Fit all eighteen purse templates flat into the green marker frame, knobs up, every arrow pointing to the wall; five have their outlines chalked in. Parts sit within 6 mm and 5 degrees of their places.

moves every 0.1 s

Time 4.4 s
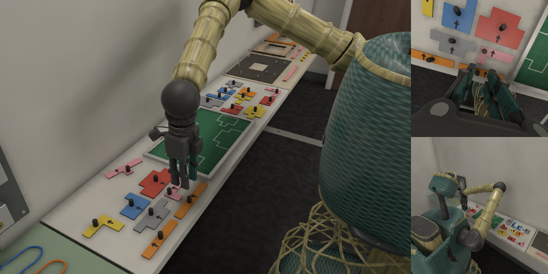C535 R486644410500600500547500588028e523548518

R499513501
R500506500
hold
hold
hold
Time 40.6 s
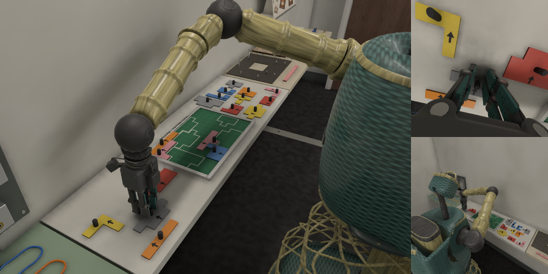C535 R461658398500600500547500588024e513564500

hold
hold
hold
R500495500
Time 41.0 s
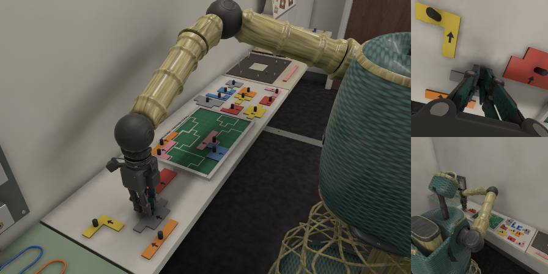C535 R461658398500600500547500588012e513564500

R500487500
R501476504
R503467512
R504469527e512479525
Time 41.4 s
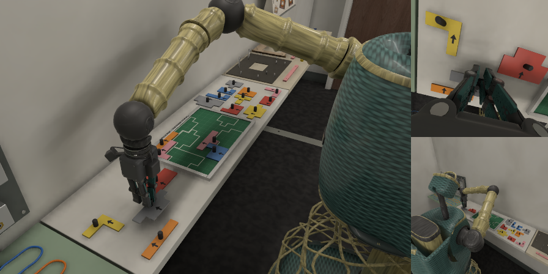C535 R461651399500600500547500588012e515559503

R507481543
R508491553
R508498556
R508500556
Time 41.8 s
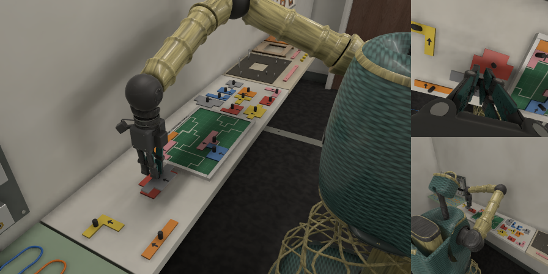C535 R464643418499600500547500588012e522554523

R509500556
R509500557
R508500557
R508500556
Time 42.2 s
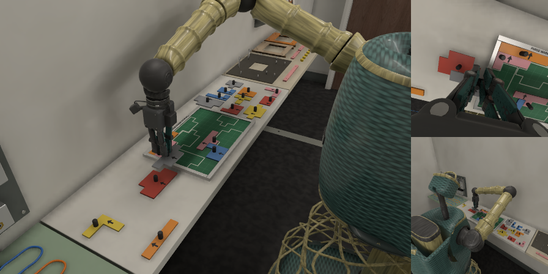C535 R468643446499600500547500588012e532554543

R509500556
R509500556e529498538
R508500556e530499537
R508499555
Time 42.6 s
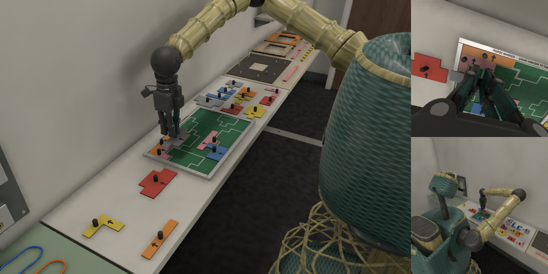C535 R472644470500600500547500588012e544554561

R508499555
R508501556
R509502555
R508505549
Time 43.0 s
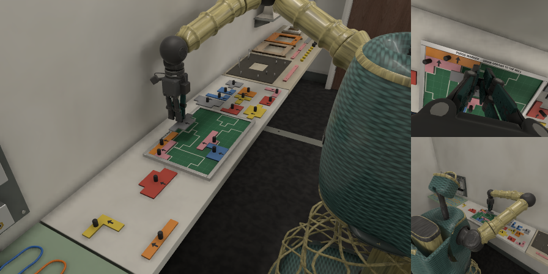C535 R475644495500600500547500588012e559557576

R506508540
R503510527
R501509513
R501506504
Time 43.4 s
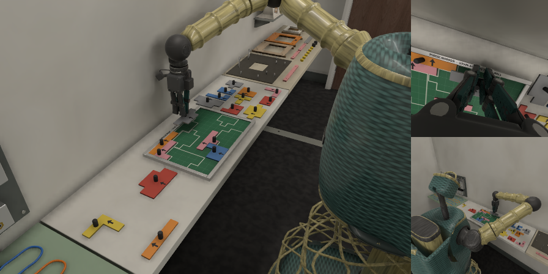C535 R477648507500600500547500588012e565560583

hold
R500500500
hold
hold
hold
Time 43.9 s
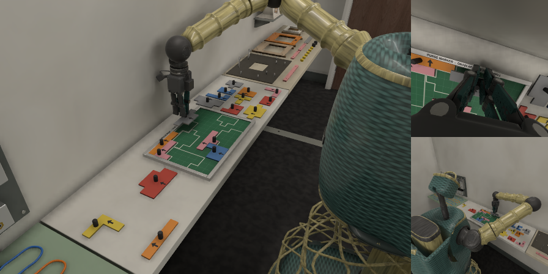C535 R477648508500600500547500588012e565560583

R500509500
R500518500
R500518500
R500512500500499500500
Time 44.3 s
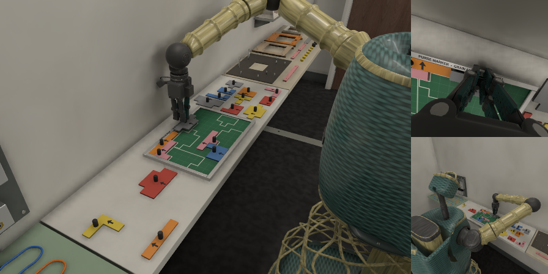C535 R477655508500600500547500588012e564562583

R500506500
R499503500
hold
R499501499
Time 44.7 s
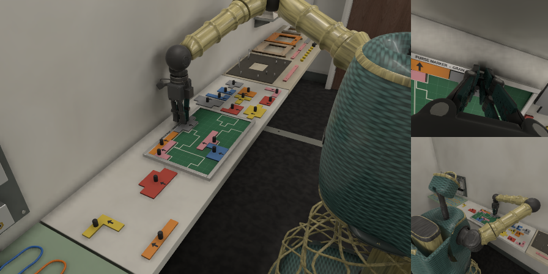C535 R477656508500600500546500589012e564563583

hold
R500501500
hold
hold
hold
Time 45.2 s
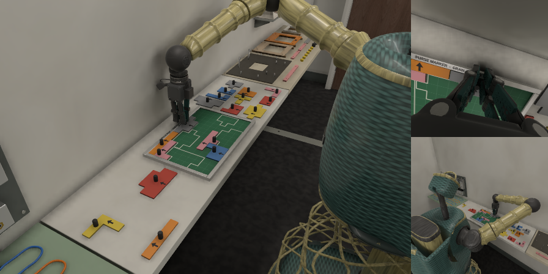C535 R477656508500600500546500589012e563563583

R500501500500500500515
R500501500500500500509
hold
R500499499
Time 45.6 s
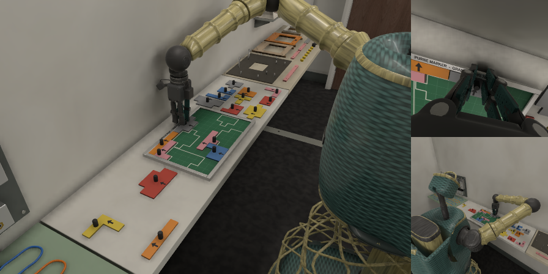C535 R477657508500600500546500589021e563564583

R500495499500500500507
R500488499
R503479503
R510473509
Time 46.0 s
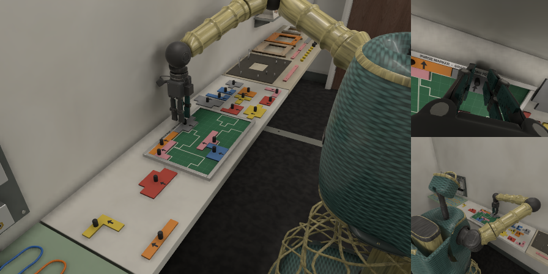C535 R477653508500600500546500589028e565561584

R520476519
R531487529
R537495535
R539499536
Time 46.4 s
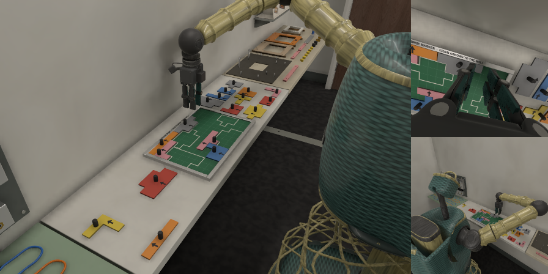C535 R487645518500600500547500589028e581560592

R539499536
R540500537501501499500e550513523
R540500537
R539501537
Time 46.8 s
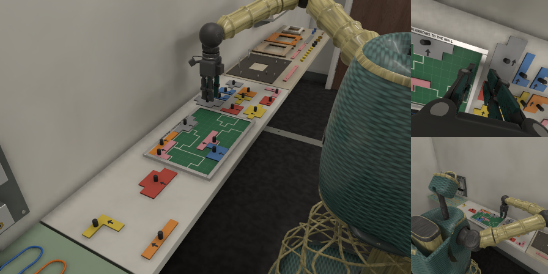C535 R506645536500600500547500588028e603565603

R539500537
R539500537
R539501536
R539503536
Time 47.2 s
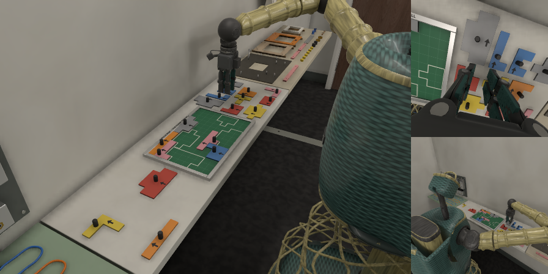C535 R521645550500600500547500588028e628572609

R535507533
R530511528
R521513520
R511512511
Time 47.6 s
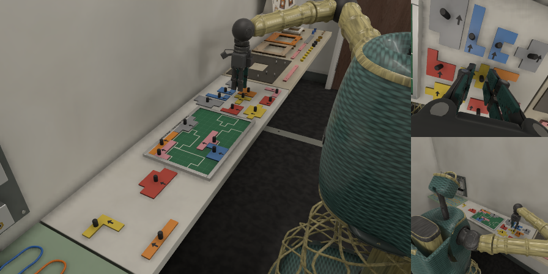C535 R535649563500600500547500588028e646582611

R504508504
R501504500500500500500
hold
hold
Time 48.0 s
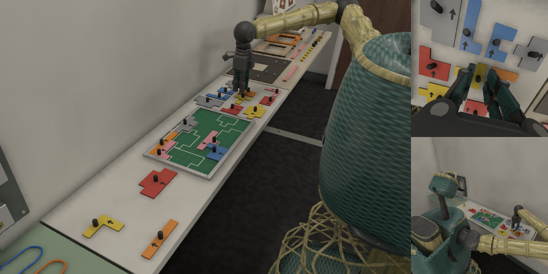C535 R537652565500600500547500588028e648583611

hold
hold
hold
R500506501
R499513501500500500496
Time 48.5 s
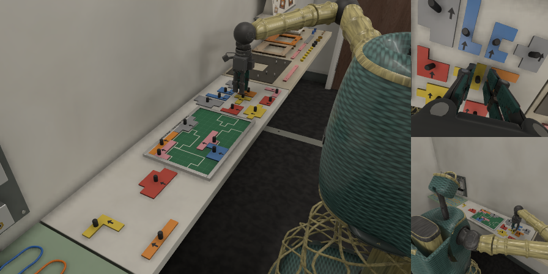C535 R537654566500600500547500588028e648583611

R499514501
R499511500
R500505499
hold
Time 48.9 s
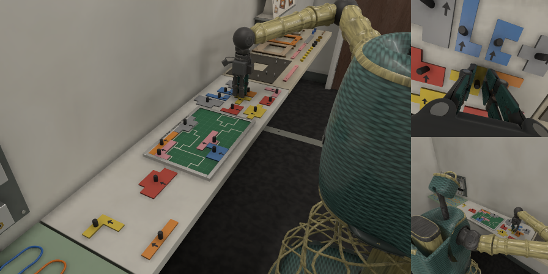C535 R536658566500600500547500588024e647584611

hold
R500500500500500500483
hold
hold
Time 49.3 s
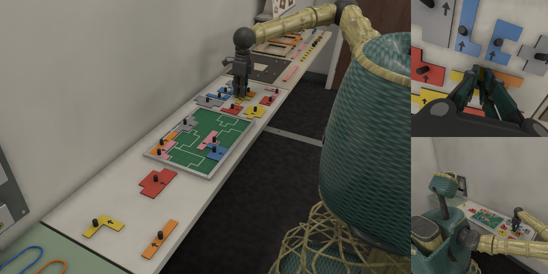C535 R536658566500600500547500588012e647584611

hold
R500498499
R500491499
R499483499
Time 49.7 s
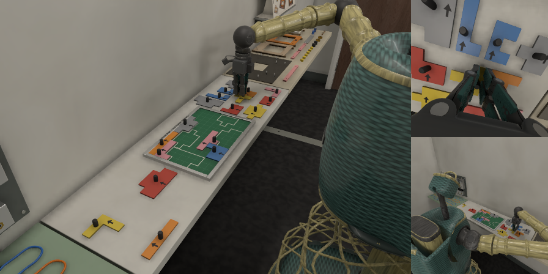C535 R536655566500600500547500588012e647584611

R496473494
R490469487e486488499
R480475475e471482499
R471486464
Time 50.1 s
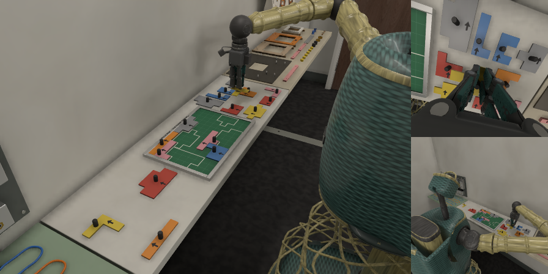C535 R530644558500600500547500588012e641578611

R466494459
R466498458
R466500458
R466500458
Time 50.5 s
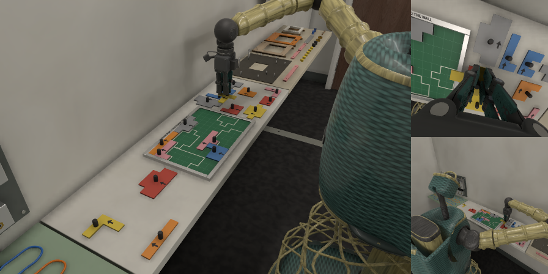C535 R518643542501600500547499588012e617567607

R466500458
R466500458e448488482
R467502459e450491481
R468505461e452493480
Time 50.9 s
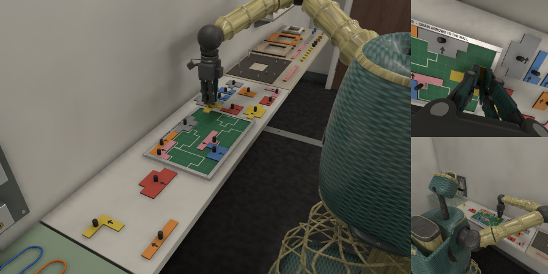C535 R501644522501600500547499588012e594561598

R473507468e460496482
R481510476
R489509486
R495507494
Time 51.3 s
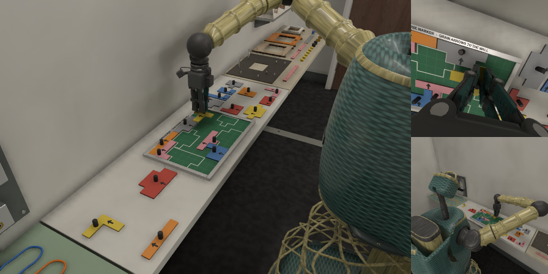C535 R494647513500600500547499588012e580559592

hold
R500501500
hold
hold
R500509500
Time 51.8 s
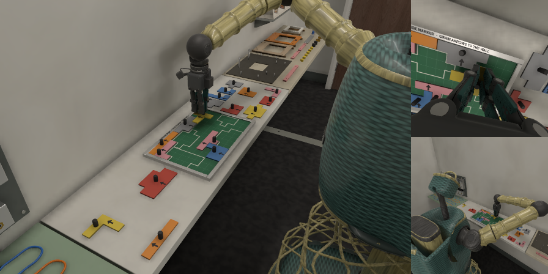C535 R494649513500600500547500588012e580560592

R500517500501500500500
R500517500
R500512499
R500507499
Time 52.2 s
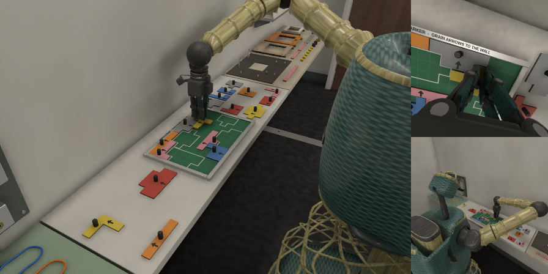C535 R494655513500600501547499588012e578562592

R499503499
R498501500
R499501500
hold
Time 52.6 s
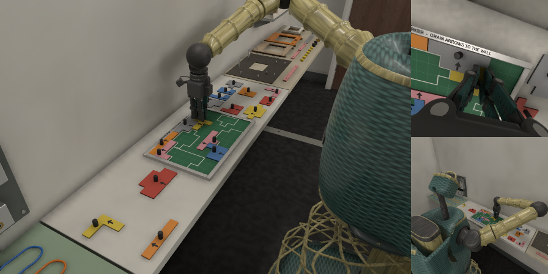C535 R493656513500600501547500588012e577563592

R500501500
hold
hold
R500501499500499500514
R500501499500499500509
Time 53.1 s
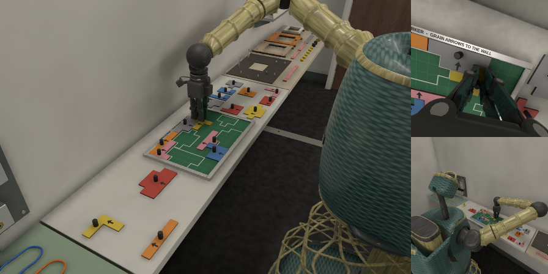C535 R493656513500600500547500588014e577563592

R500501500501500500500
hold
hold
hold
R500496499500500500507
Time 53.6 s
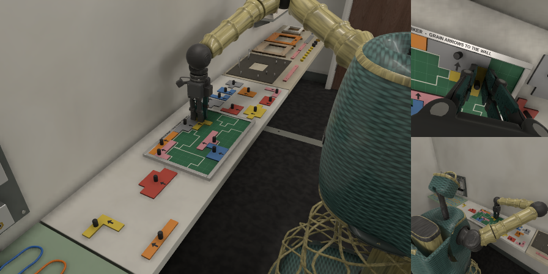C535 R493657513500600501547499588021e577563592

R500488499
R504480501
R512474505
R524477510
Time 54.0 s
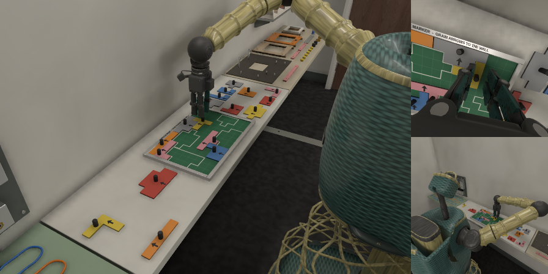C535 R496649514500600501547499589028e581560593

R537486516
R546495519
R549498520e551512522
R549499520500501499500
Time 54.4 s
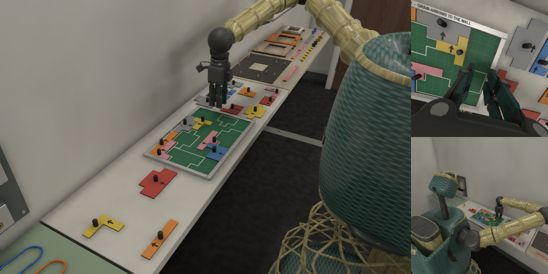C535 R514645522499600501547500589028e601561601

R549501520
R548502520
R548504520
R544507518500500499500
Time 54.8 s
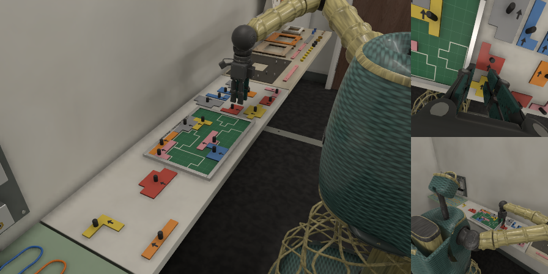C535 R532645529499600500547500588028e625569608

R536512515
R524513510500500499500
R513512505
R505508502
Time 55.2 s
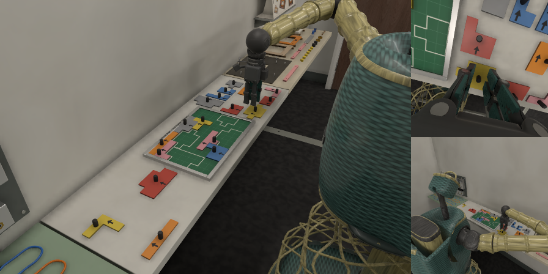C535 R546650535500600500547500588028e639577610

hold
hold
R500500499
hold
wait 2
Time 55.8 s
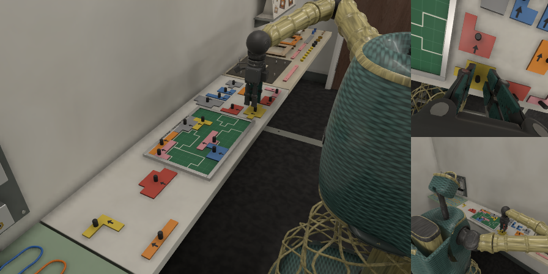C535 R546652536500600500547500588028e639577610

R500506500
R500513500500500500496
R500514500
R500511499
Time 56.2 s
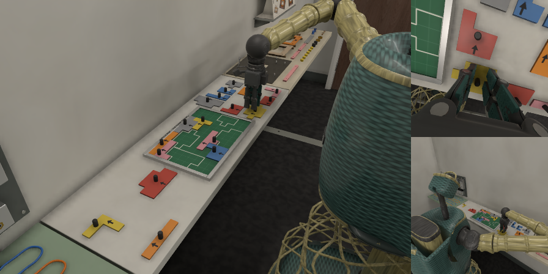C535 R546656536500600500547500588024e638578611

R500506499
hold
hold
R500499500500500500483
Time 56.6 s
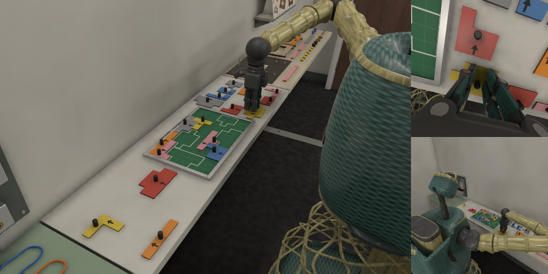C535 R546658536500600500547500588024e638579611

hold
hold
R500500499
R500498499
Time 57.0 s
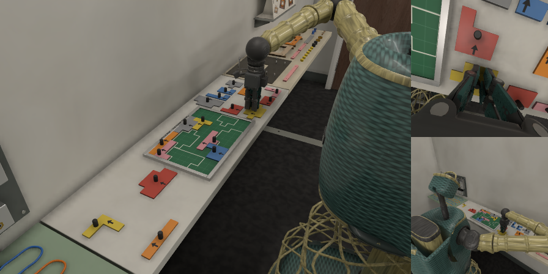C535 R546658536500600500547500588012e638579611

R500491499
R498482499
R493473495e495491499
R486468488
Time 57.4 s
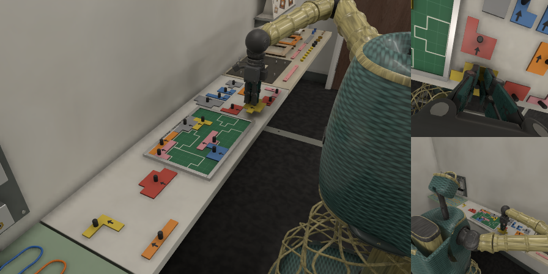C535 R545649534500600500547500588013e638576610

R472476479
R461487471
R456496466
R455498466
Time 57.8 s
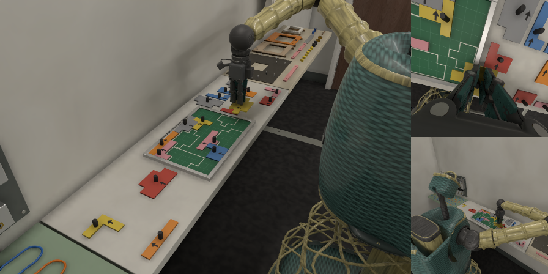C535 R528644522501600500547499588012e615564605

R455499467e439484480
R455500467
R455501467
R455500466
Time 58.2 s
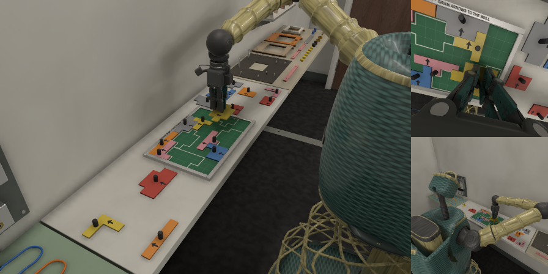C535 R509643507501600500547499588012e589557595

R455500466
R455500467
R456502467
R457504469
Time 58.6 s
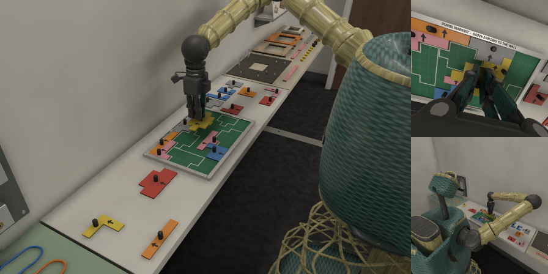C535 R490644493501600500547499588012e567554582

R464507474
R473510480
R484509489
R493507496
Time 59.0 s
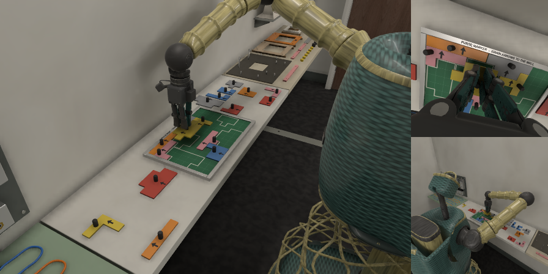C535 R480647485501600500547499588012e555555573

R498504499
hold
hold
R500500500
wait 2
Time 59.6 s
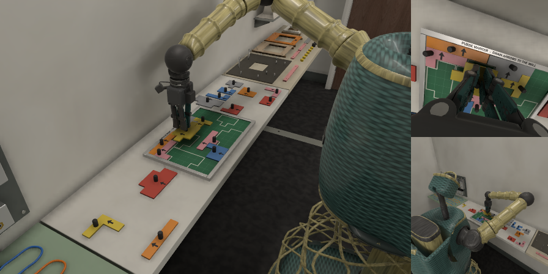C535 R479648485500600500547500588012e554556572

R500508500
R500516499500501500500e495510500
R499516499e495510500
R500511500e497506500
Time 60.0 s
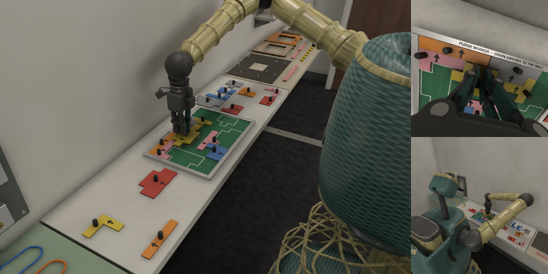C535 R479654485500600500548500588012e553559572

R500506500e498503500
R500503500e499502500
R499502500e499502500
R499502501
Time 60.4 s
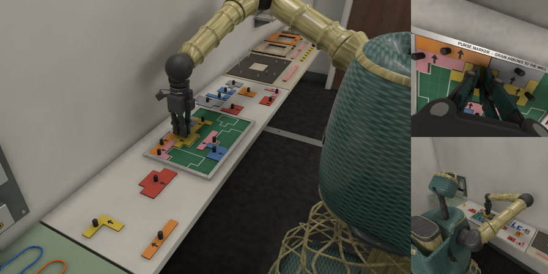C535 R479656485500600500548500588012e552560573

R500502501
R500502500
R500502500
hold
hold
